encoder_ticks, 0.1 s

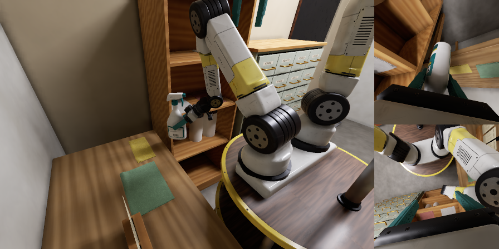R joints -39 1 6 80 -7 106 43, 355 29 1359, 0 0 -100, 0 100 0, 110. L joints 2 38 14 136 -115 59 161, 556 225 872, 51 53 -68, -72 70 0, 56. Camera -147 581 1363, 73 -44 -53, -51 -86 1
1608,2055,2115,2953,1968,3255,2536,110,2074,2486,2205,3598,743,2717,3877,56

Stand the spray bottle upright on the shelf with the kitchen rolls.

1608,2054,2114,2953,1969,3255,2536,110,2036,2573,2213,3582,725,2771,3941,46
